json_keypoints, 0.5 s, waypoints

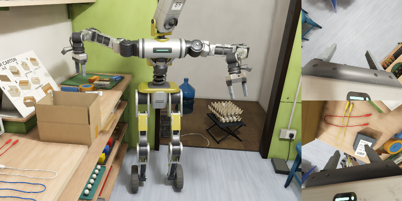R 171 -498 246, 0 0 -100, -83 -56 0, 76. L 406 399 180, 39 17 -91, 42 -91 1, 90. Base. Camera 1658 -179 675, -92 7 -38, 7 100 1
{"right": {"points": [171.2, -497.9, 366.1, 210.4, -471.4, 245.9, 131.2, -525.1, 246.3]}, "left": {"points": [359.6, 378.6, 288.4, 429.0, 349.0, 180.0, 382.8, 448.9, 179.0]}, "base": [0.0, 0.0, 0.000]}

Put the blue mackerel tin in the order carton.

{"right": {"points": [170.4, -498.6, 365.7, 209.6, -472.2, 245.4, 130.3, -525.8, 245.9]}, "left": {"points": [362.0, 377.2, 288.3, 431.1, 347.6, 179.8, 384.9, 447.5, 178.9]}, "base": [83.7, -7.3, -0.179]}
